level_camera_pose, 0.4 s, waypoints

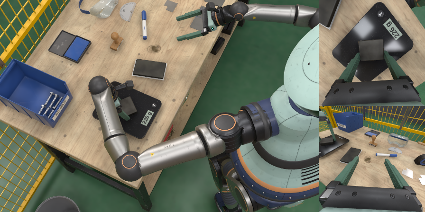R 7 1279 900, -91 41 0, 0 0 100, 80. L -212 1357 606, 19 98 9, 43 0 -90, 70. Camera 1391, -5 91 41, 100 6 0
R502820475409541500500500600080 L447839401519598509543500410070

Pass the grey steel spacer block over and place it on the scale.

L447839401518598509543500410080
